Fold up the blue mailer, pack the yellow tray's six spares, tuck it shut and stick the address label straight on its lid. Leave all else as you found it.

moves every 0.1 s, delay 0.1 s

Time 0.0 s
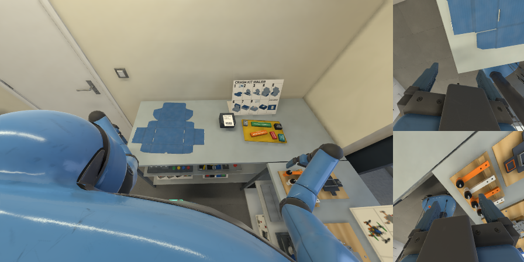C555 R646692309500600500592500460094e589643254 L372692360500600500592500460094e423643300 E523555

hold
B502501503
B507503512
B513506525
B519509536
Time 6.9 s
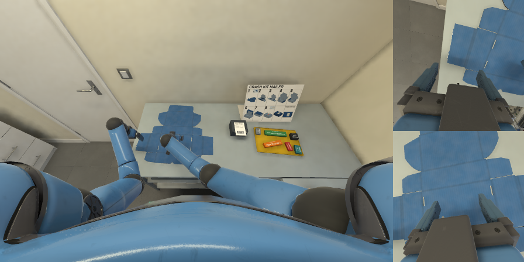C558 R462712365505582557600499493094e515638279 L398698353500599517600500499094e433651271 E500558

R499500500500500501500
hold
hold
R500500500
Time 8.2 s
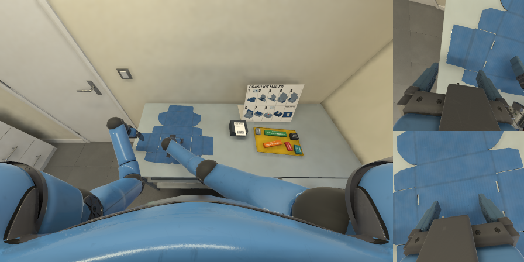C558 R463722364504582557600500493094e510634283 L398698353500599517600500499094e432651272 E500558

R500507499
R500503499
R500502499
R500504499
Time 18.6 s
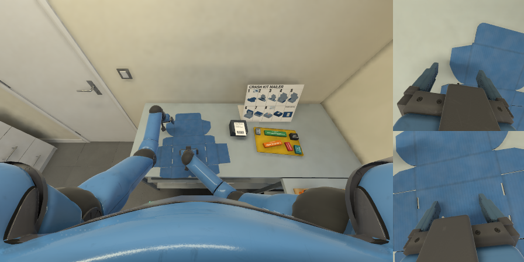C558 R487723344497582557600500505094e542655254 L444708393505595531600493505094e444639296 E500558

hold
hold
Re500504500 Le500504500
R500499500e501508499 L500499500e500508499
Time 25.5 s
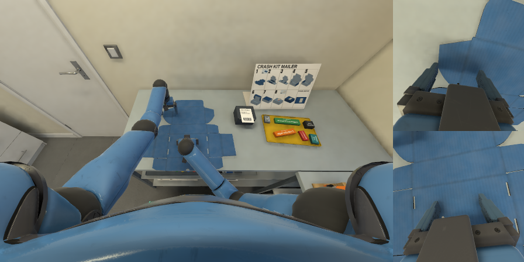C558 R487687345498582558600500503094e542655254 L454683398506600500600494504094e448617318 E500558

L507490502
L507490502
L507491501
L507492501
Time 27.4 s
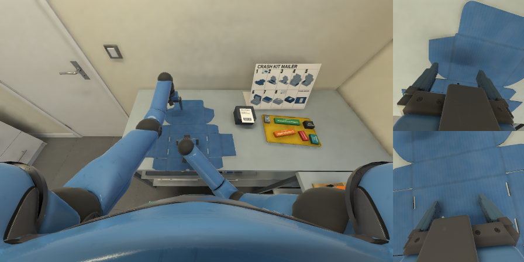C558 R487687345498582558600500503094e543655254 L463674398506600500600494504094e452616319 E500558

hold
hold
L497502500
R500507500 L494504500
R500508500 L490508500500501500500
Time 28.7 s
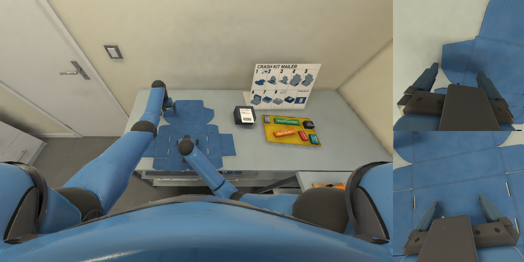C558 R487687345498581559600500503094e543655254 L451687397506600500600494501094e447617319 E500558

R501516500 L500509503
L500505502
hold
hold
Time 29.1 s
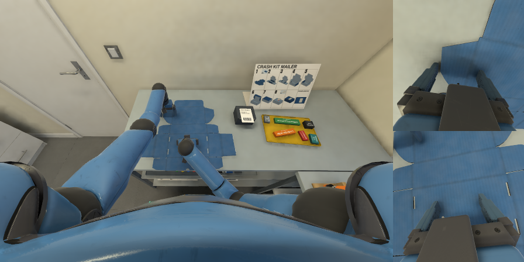C558 R487687345498581559600500503094e543655254 L451689398506600500600494501094e447616320 E500558

L501503502
L503504502
L505504503
L507504503
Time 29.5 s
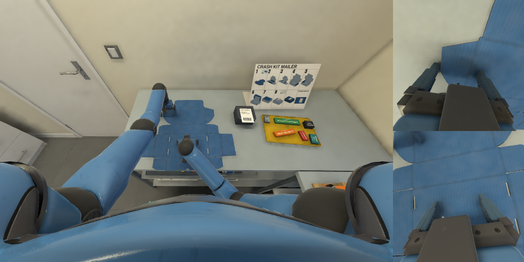C558 R488687346498581559600500503094e543655255 L451689398505600500600495501094e447615320 E500558

R500516500 L508504504
L507503505
L506503505500501498500
hold
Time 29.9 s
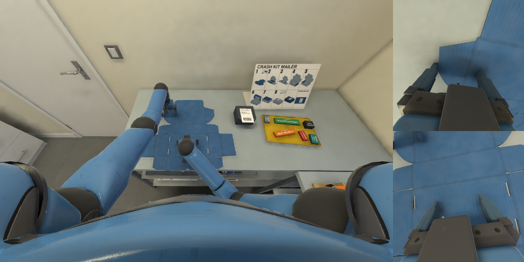C558 R488687346498580559600500503094e543655255 L453690398504600500600496501094e448614322 E500558

hold
L505501504
L505499504
L505498503
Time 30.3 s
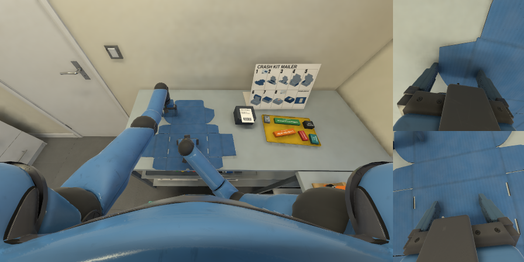C558 R488687345499581559600500502094e543655254 L453689398504600500600496501094e448614321 E500558

R500501503500500500500 L499502502500500500500
hold
hold
hold
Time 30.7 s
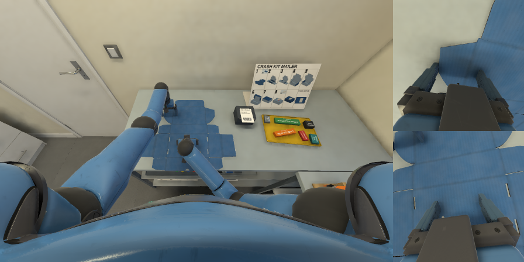C558 R487687345499580559600500502094e543655253 L453689398504600499600496501094e448614320 E500558

hold
R500503500 L501502501500501498500
R500505500 L502502502500502498500
R500507500 L502503502501502498500
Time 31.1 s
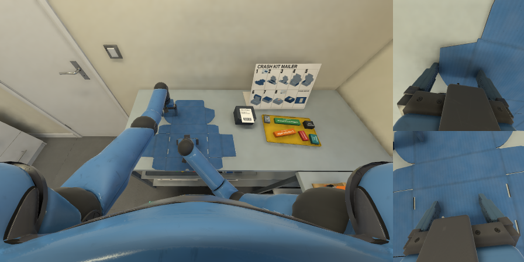C558 R488687345499580560600500502094e543655254 L453689398505600499600495501094e448613321 E500558

R499510500 L501503502
R500511500
R500512500
L502503502
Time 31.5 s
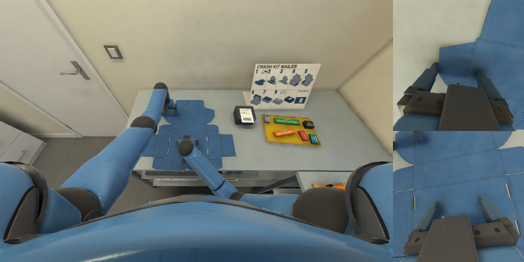C558 R487687346499579561600500502094e543655254 L453689399505600500600495499094e448614321 E500558

L503503502
L504504503
L505503503
L505502503
L505500502
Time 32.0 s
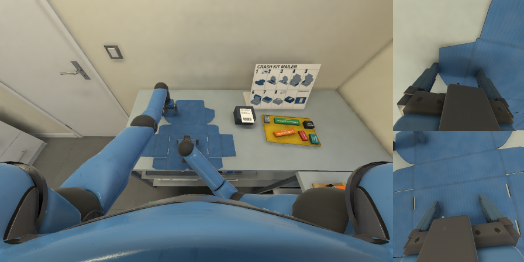C558 R488687346499579561600500502094e543655254 L454689399505600500600495499094e448613322 E500558

L505499502
L505497502
L505494502
L505493501
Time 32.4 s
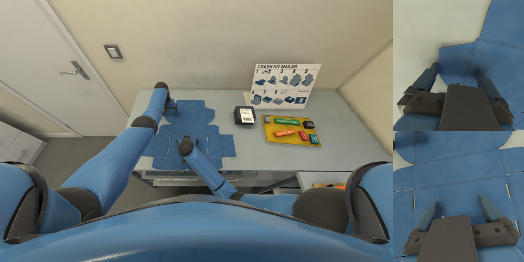C558 R488687346499580561600500501094e543655254 L454688399505600500600495499094e449614321 E500558

L506493501
L506492501
L507492501
L508492501
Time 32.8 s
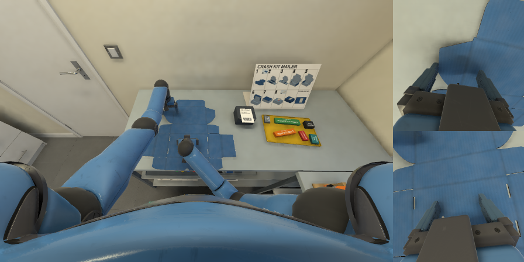C558 R488687346499580561600500501094e543655254 L455684399505600501600495499094e449615320 E500558

L508494501
L507496501
L506498501
hold
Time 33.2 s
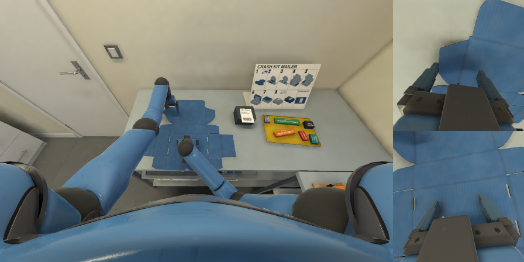C558 R488687346499579561600500501094e543655254 L457681399505600501600495499094e450615320 E500558

hold
hold
L505500501
L507498501
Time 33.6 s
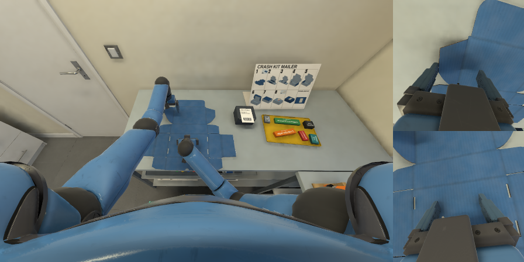C558 R488687346499579561600500501094e543655254 L457681399505600501600495499094e450615320 E500558

L509496501
L511494501
L512494501
L513495501
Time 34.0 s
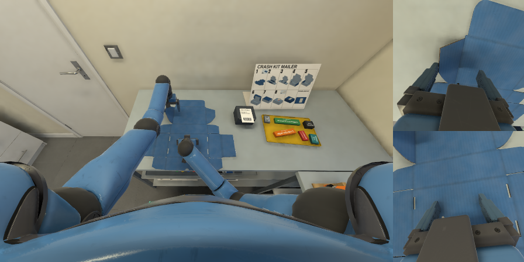C558 R488687346499579561600500501094e543655254 L459677399505600501600495499094e451615320 E500558

L513496501
L512496502
L511497502
L511498502
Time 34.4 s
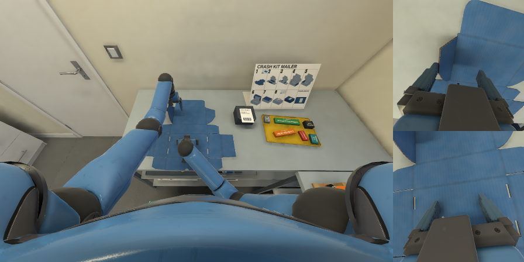C558 R488687346499579561600500501094e543655254 L464675399506600500600494499094e453615320 E500558

L509499501
L506500501
hold
hold
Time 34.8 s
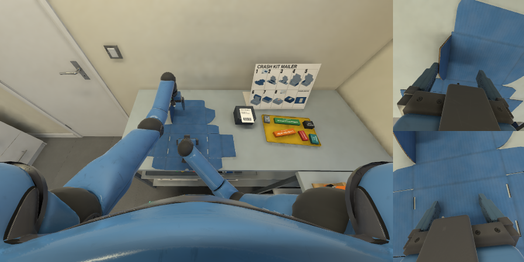C558 R488687346499579561600500501094e543655254 L467674399506600500600494499094e455615320 E500558

hold
L499500502
L498499502
L495496502
L493493502499500499493
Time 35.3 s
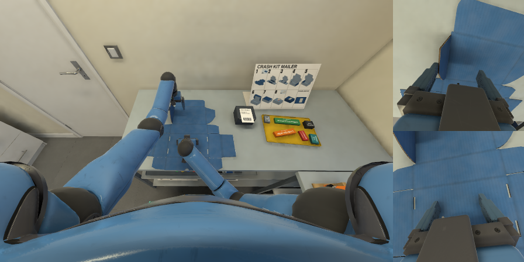C558 R488687346499579561600500501094e543655254 L467673399506600500600494499094e454615320 E500558

L491495502499500497500
L490498502500500495488
L489500501500500494500
L490499501500500494490
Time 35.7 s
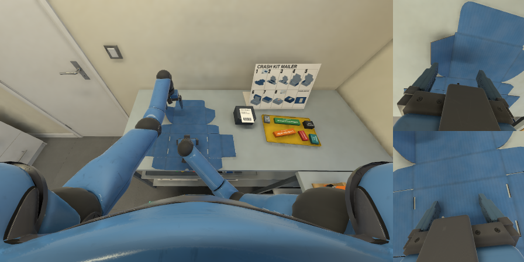C558 R487687346499579561600500501094e543655254 L463670399512599500599488499083e450616320 E500558

L492500501500500495500
L495501502
L498501502499500499500
hold
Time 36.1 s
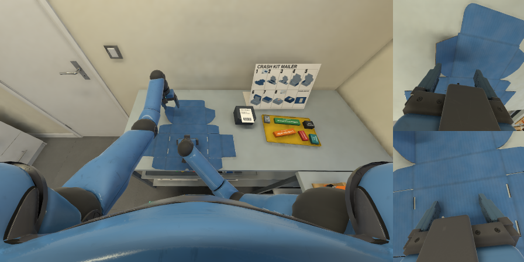C558 R488687346499579561600500501094e543655254 L460670399517599500598483499080e448616320 E500558

hold
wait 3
L499503503
hold
hold
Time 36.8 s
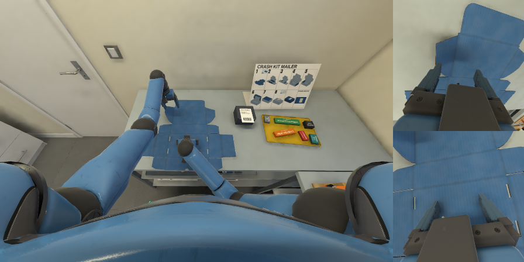C558 R488687346499579561600500501094e543655254 L460670399517598500598483499080e448615320 E500558

hold
L498502501501500498503
L496503501502499495492
L493505500502498491500
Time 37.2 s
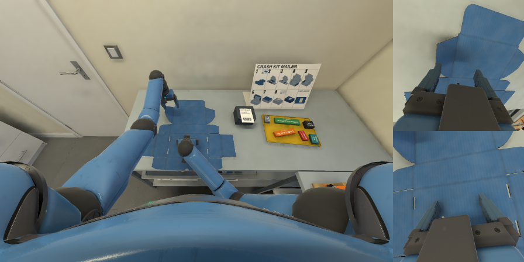C558 R487687346499579561600500501094e542655254 L459671399521598501598479499083e446617319 E500558

L490506500503498488483
L488507500504498486500
L487507500505497485489
L487507499504497485500
